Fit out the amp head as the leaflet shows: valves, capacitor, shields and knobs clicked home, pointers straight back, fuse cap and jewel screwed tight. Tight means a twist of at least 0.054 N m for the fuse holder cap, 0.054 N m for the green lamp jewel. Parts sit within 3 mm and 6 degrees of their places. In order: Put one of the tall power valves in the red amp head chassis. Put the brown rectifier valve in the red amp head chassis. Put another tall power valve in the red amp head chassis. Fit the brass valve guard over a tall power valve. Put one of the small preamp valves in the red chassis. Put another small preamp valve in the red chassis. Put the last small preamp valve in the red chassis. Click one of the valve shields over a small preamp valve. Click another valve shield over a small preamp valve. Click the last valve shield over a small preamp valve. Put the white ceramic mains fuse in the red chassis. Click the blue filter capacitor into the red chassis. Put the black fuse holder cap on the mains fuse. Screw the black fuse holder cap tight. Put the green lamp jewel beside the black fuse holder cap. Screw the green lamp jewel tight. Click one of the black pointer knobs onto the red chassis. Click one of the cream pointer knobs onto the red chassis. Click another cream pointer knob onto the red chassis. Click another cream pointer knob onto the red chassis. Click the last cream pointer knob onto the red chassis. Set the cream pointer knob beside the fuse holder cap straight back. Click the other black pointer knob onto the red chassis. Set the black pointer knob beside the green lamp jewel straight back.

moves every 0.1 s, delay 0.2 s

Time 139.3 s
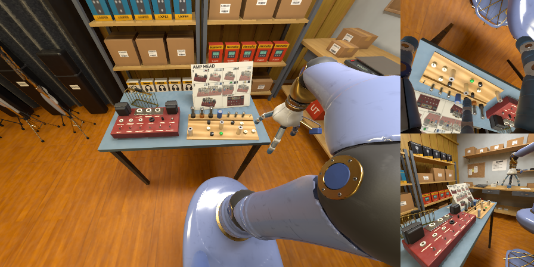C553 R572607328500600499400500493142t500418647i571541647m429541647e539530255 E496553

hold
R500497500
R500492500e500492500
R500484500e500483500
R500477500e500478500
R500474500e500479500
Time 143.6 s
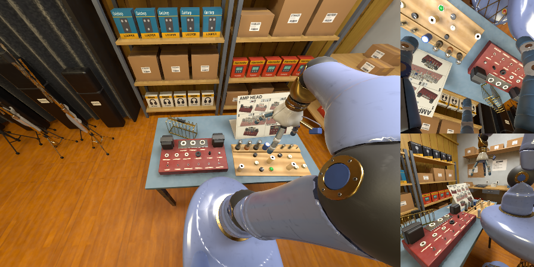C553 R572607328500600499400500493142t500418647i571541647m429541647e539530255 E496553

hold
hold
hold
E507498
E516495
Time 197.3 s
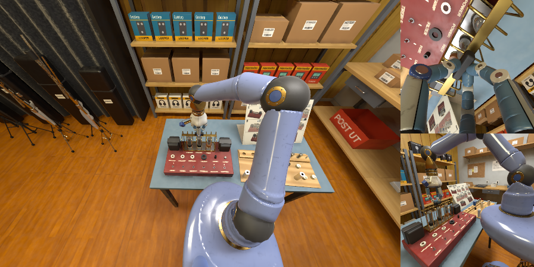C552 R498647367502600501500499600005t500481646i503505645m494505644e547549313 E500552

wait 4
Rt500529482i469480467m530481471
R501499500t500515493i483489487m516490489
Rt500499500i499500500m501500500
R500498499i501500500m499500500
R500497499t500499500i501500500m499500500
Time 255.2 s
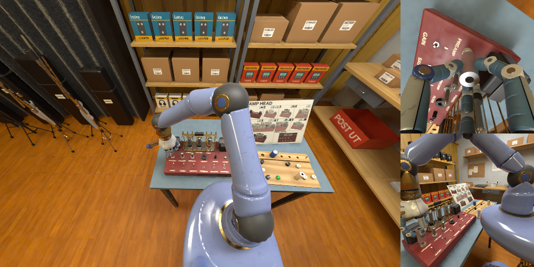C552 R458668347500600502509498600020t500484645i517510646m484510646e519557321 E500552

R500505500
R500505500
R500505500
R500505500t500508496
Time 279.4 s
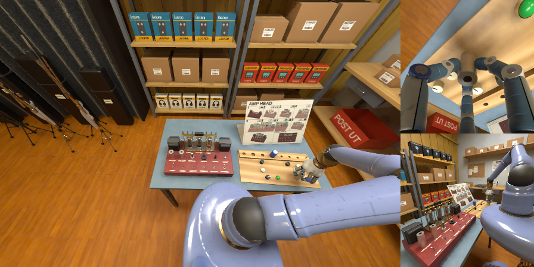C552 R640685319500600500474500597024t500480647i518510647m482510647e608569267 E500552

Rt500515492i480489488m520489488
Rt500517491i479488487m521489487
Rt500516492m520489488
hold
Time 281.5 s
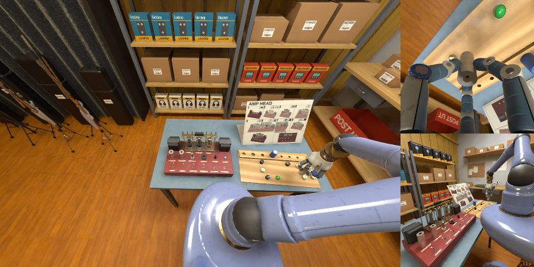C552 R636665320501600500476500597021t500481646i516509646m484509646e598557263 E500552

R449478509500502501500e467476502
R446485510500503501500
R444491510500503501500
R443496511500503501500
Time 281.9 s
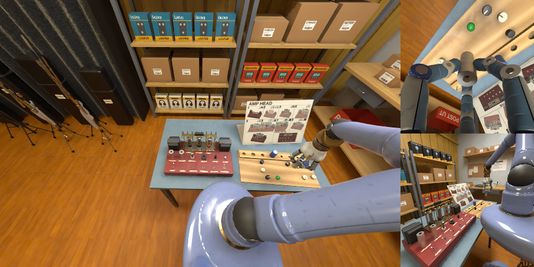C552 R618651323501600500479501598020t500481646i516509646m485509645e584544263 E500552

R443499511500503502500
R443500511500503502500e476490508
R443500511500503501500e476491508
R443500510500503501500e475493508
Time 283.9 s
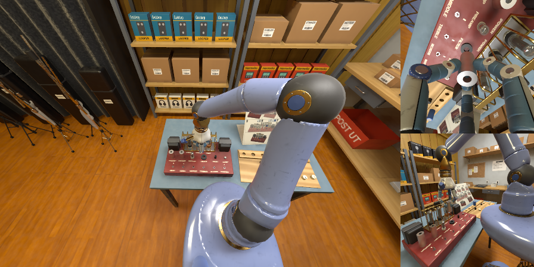C552 R498651345501600499499501600020t500481646i516509646m485509645e546540300 E500552

R491511502
hold
hold
hold
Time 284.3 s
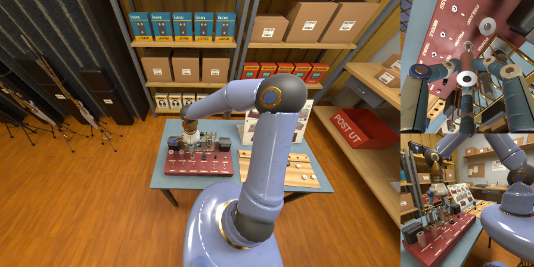C552 R488657346500600499500501600020t500481646i516508646m485508645e541545309 E500552

hold
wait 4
R500501500
R500502500
R500503500500500499500
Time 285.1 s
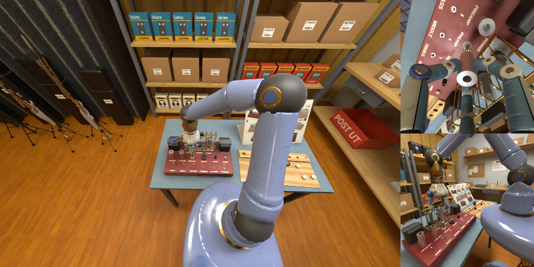C552 R488657347500600499500501600020t500481646i516508646m485508645e541545309 E500552

R499504500
R499504500
R500505500
R501505499
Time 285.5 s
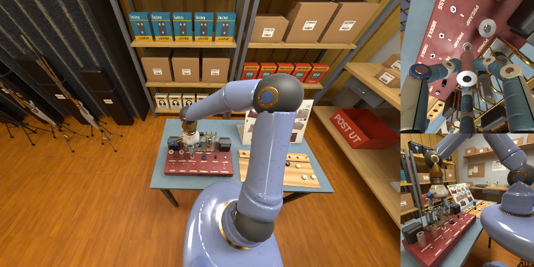C552 R488658347500600499500501600020t500481646i516508646m485508645e540546310 E500552

R500505499
R500505500
R500506500
R500506500t501517492m517490491
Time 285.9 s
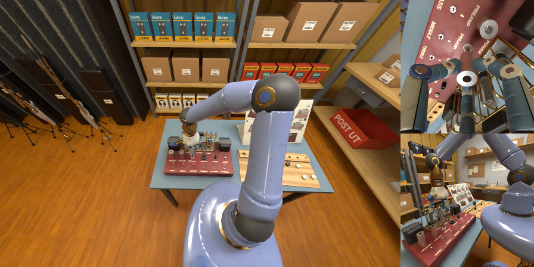C552 R488661346500600499500501600020t500481646i516508646m485508645e540546311 E500552

R500505500
R500505500
R500505500
R500505500
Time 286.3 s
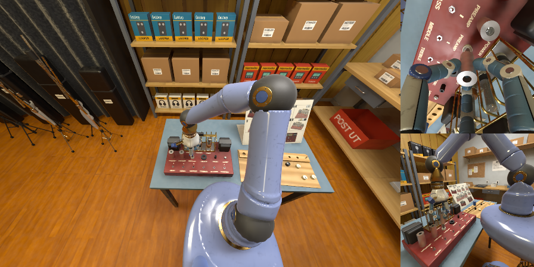C552 R488663346500600499500501600020t500481646i516508646m485508646e539547312 E500552

R500506500
R500506500
R500505500
R501505500
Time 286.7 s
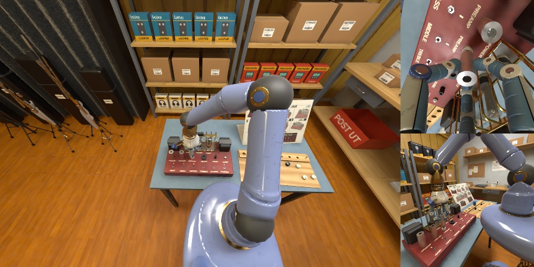C552 R488666346501600499500501600020t500481646i516508646m485508646e539549314 E500552

R501505500
R500505500e500504504
R500506500e500504505
R500506500e499503504
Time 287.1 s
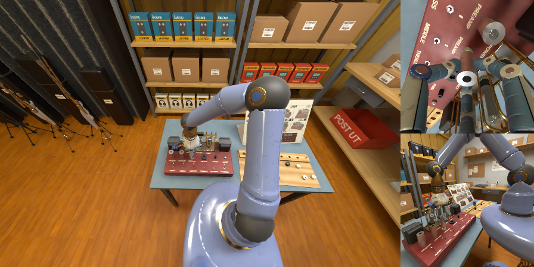C552 R488668346500600499500501600020t500481646i516508646m485508646e538549315 E500552

R500505500e498503503
R500505500e498503502
R500505500e498503503
R500505500e498503503
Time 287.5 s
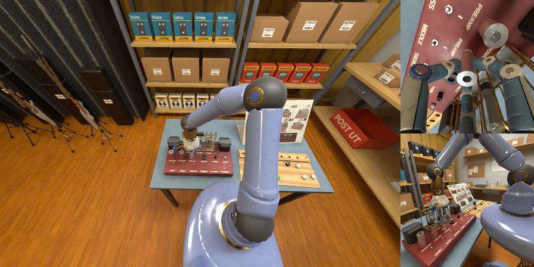C552 R488670347501600499500501600020t500481646i516508646m485508646e538551317 E500552

R500505500e498503503
R500507499e498503504
R501506500e498503503
R501505500e498503503
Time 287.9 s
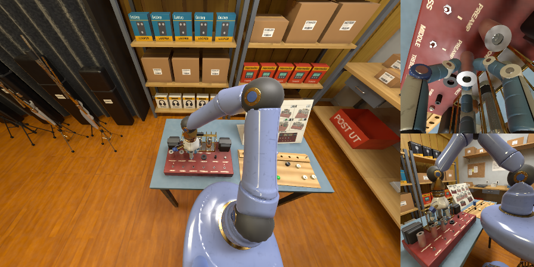C552 R488673347501600499500501600020t500481646i516508646m485508646e537552318 E500552

R501507500e498504504
R501508500e498504504
R500499500t500516492i480489488m519490488
hold
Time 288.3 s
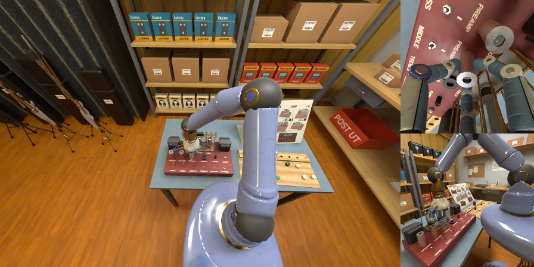C552 R488674347500600500500500600020t500481646i516508645m485508645e537553319 E500552

R500500500
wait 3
R500498500
R501497500
hold
hold
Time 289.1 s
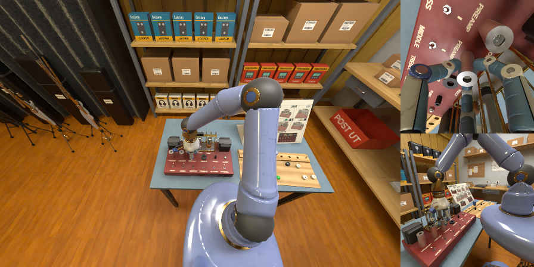C552 R488673346500600499500501600020t500481646i516509645m485508645e537552318 E500552

R500492500
R500485500
R500481499
R500479499500500499500
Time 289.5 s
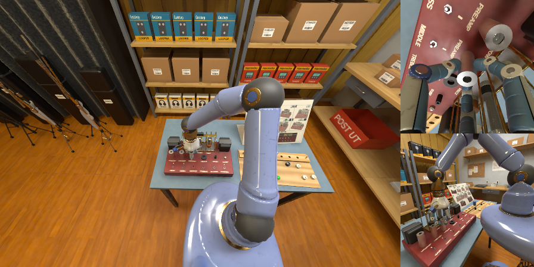C552 R488672346500600499500501600020t500481646i516509645m485508645e538551317 E500552

R500478500
R500478500
R500480500
R500482501
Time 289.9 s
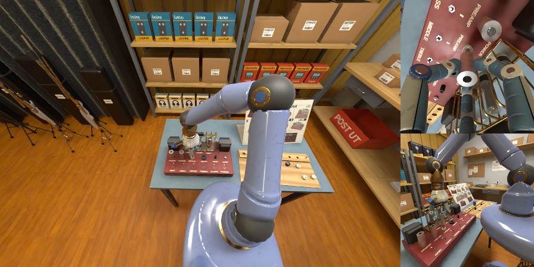C552 R488663346501600500500500600020t500481646i516509645m485508645e539547312 E500552

R500489500
hold
R500500500
hold
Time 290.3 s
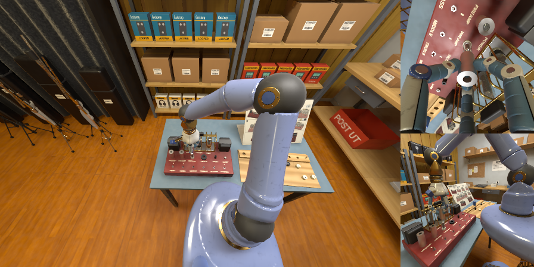C552 R488656347501600500500500600020t500481646i516509645m485508645e540544308 E500552

hold
hold
hold
R500500500500508500500i480487488m518490489
R500500500500515500500
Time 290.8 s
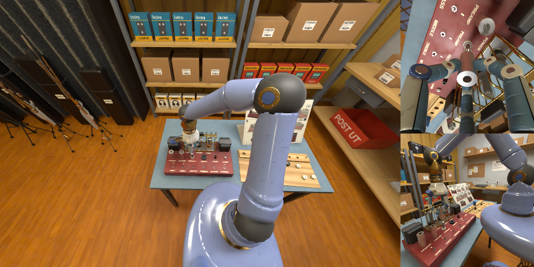C552 R488656346501600500500500600020t500481646i516509645m485508645e540544308 E500552

R500499500500517500500
R500499500500516501500e499498498
R500500500500510500500
R500500500500504500500
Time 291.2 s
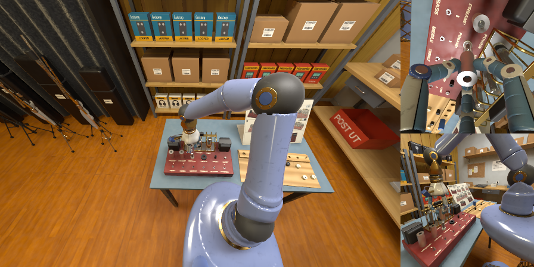C552 R488656346501600499520501598020t500481646i517509645m485508645e539544307 E500552

hold
hold
hold
hold
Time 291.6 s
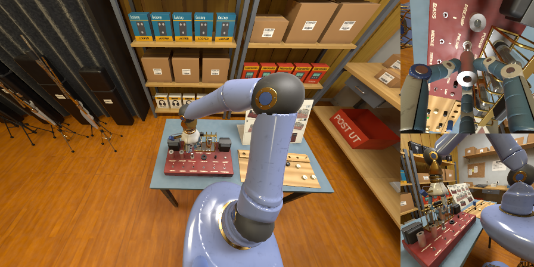C552 R488656347501600499526501597020t500481646i517509645m485508645e538544307 E500552

hold
R501501500500491500500
R501502500500483500500
R500502500500482500500
R500502499500485500500
R500502499500491500500
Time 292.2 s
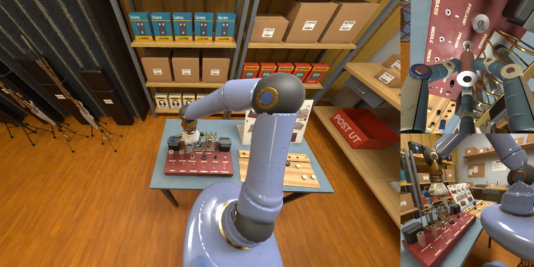C552 R488656347501600499514500599020t500481646i517509645m485508645e539544308 E500552

R500501500
hold
hold
hold
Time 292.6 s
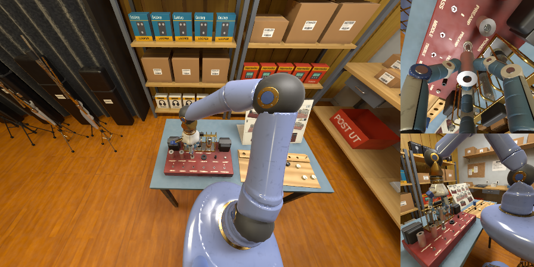C552 R488657346501600500500501600020t500481646i517509645m485508645e540545309 E500552

R500501500
R500503500
R500504499
R500504499
R500504500
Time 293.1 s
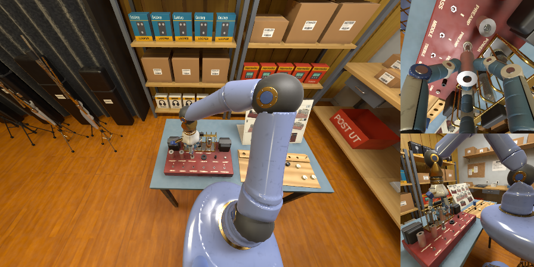C552 R488658346501600499500501600020t500481646i517509645m485508645e540545309 E500552

R500505500i480486487
R500505500
R500505500
R500505500
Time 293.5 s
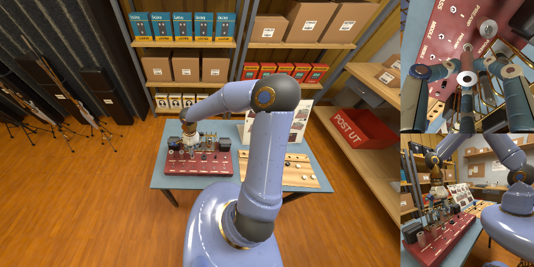C552 R488660346501600499500501600020t500481646i517509645m485508645e539546310 E500552

R500506500
R500506500e502504505
R501505500
R501505500
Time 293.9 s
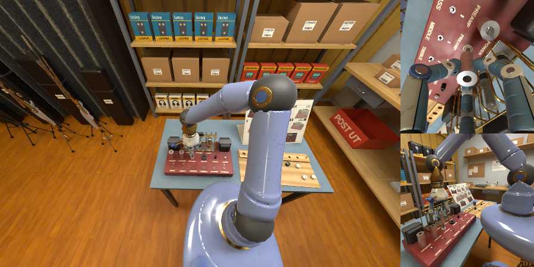C552 R488663346501600499500501600020t500481646i517508645m485508645e539547312 E500552

R500505500
R500506500
R500505500
R500505500
